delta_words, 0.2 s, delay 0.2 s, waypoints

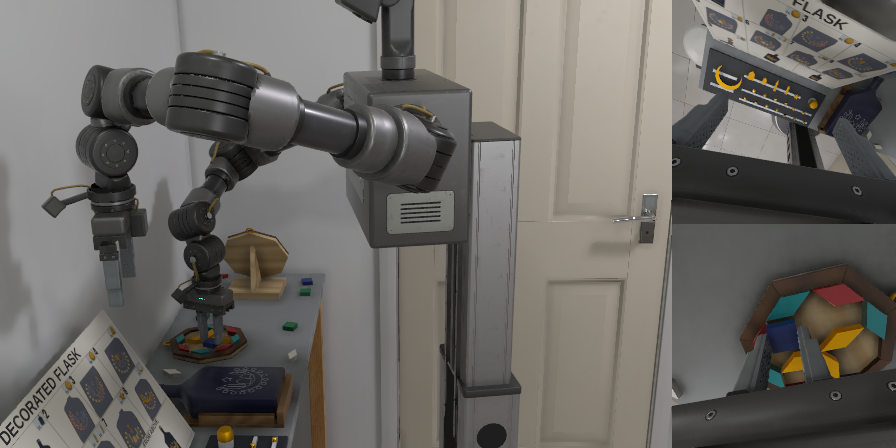R -314 770 1630, -1 100 0, -91 0 42, 28. L -338 419 1087, 0 100 0, -10 0 99, 110. Base. Camera 814, -1 29 96, 100 3 0

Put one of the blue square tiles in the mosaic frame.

R down 4 near 1 tipaway 0 close 5 L right 0 B500500499
